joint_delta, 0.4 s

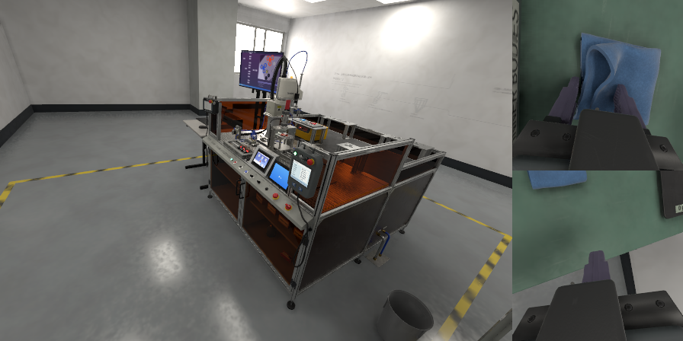R joints 30 -14 29 84 -49 -89 -65, 635 -211 253, 42 29 -86, 91 -6 42, 0. L joints 25 -10 -14 65 -2 -67 18, 632 42 122, 37 -17 -91, -4 -99 17, 53. Torso joints 503. Base. Camera -187 -1099 777, -73 53 -44, 54 83 10

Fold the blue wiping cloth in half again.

R500499501501499499500500 L503493490486507511504468 B500500500
